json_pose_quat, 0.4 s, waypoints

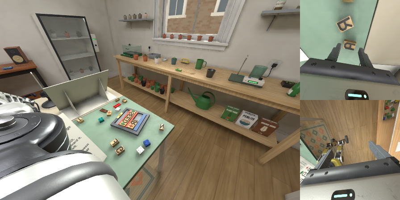R 312 -345 1241, 0 0 -100, 0 -100 0, 110. L 1 746 871, 0 0 -100, 14 99 0, 54. Base. Head 40 36. Camera 107 56 1374, 62 52 -59, 64 -77 0
{"right": {"position": [0.312, -0.345, 1.241], "rotation": [0.000, 1.000, -0.001, 0.000], "gripper": 0.110}, "left": {"position": [0.001, 0.746, 0.871], "rotation": [0.001, -0.071, -0.997, 0.000], "gripper": 0.054}, "base": [0.000, 0.000, 0.000], "head": [0.698, 0.629]}

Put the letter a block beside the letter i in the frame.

{"left": {"position": [0.003, 0.746, 0.869]}}
